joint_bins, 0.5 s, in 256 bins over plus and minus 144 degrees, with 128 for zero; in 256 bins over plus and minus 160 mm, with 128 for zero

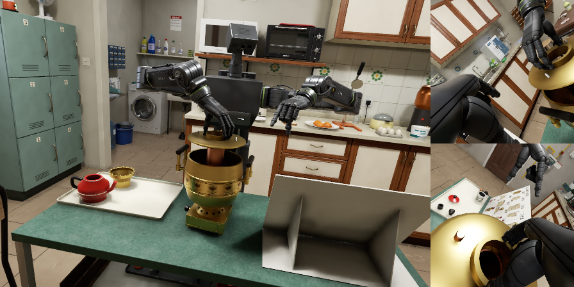R joints 100 24 -88 74 119 -67 -31, 563 -1 324, -5 2 -100, 18 98 1, 63, tips 11 2 106, 17 78 106, 3 78 105, -11 73 102, -23 75 91. L joints 98 65 -84 108 93 -44 6, 563 191 364, 28 -24 -93, -71 60 -37, 60, tips 12 10 103, 12 -88 104, 5 -37 62, -8 -34 55, -18 -33 50. Torso joints 702. Base. Camera 1371 96 532, -95 -12 -29, -15 99 8

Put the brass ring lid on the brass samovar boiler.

126 129 128 130 127 130 128 154 128 128 128 128 128 128 128 128 128 128 128 128 128 128 128 128 128 128 128 128 128 128 191 128 128 128 128 128 128 128 128 128 128 128 128 128 128 128 128 128 128 128
